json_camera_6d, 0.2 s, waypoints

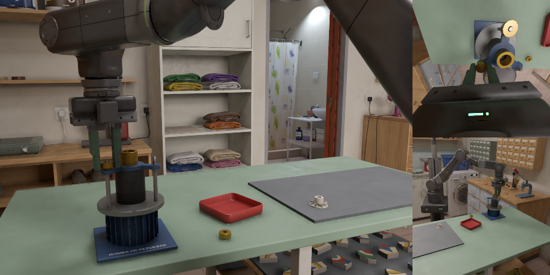R -185 45 644, 2 99 16, 88 -9 46, 25. Camera 318, -1 -99 -16
{"arm": {"position": [-0.185, 0.045, 0.644], "rotation": [-0.473, -0.131, 0.871, 0.881, -0.090, 0.465], "gripper": 0.025}}

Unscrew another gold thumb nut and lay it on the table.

{"arm": {"position": [-0.185, 0.045, 0.644], "rotation": [-0.519, -0.125, 0.846, 0.855, -0.097, 0.510], "gripper": 0.021}}
